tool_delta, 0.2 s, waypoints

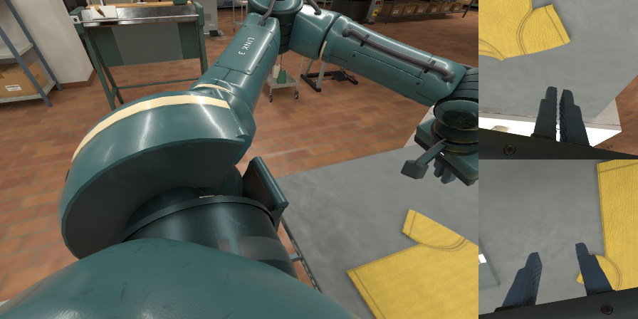R 423 319 -148, 0 100 0, -31 0 95, 40. L 403 308 286, 50 85 17, -22 -6 97, 6. Base. Head 72 43. Camera 492, 0 68 73, 100 0 0

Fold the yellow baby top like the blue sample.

R500500500 L500500500500500500502 B501512500 E498500
